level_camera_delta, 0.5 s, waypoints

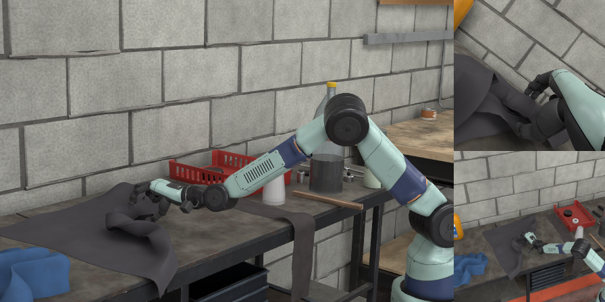R -216 571 1794, -65 70 29, -64 -71 29, 51, tips 15 14 124, 23 79 126, 7 80 125, -10 40 66, -21 39 59. Camera 1524, 1 22 98, 100 -2 0

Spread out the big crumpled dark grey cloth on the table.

R491506505500500499501t500500500l500500500
